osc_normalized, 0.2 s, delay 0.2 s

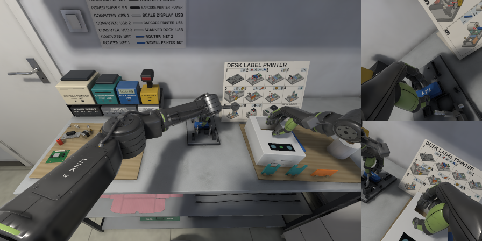R 498 -354 969, 23 25 -94, 96 9 25, 30, tips 15 24 124, 21 69 126, 4 69 125, -12 70 122, -28 72 109. L 626 -108 876, 5 3 -100, -100 -7 -5, 19, tips 15 -30 124, 24 -65 125, 6 -63 126, -10 -40 66, -21 -39 60. Base. Head 0 44. Camera 105 -4 1379, 72 0 -69, 0 -100 0

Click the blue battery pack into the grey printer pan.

[0.000, 0.000, 0.000, 0.000, 0.000, 0.000, 0.38, 0.000, 0.000, 0.000, 0.000, 0.000, 0.000, 0.000, 0.000, 0.000, 0.000, 0.000, 0.000, 0.000, 0.000, 0.000, 0.000, 0.000, 0.000, 0.000, 0.000, 0.000, 0.85, 0.000, -0.014, 0.000, 0.000, 0.015, 0.000, 0.000, 0.006, 0.000, 0.000, 0.000, 0.000, 0.000, 0.000, 0.000, 0.000, 0.000, 0.000, 0.000, 0.000]
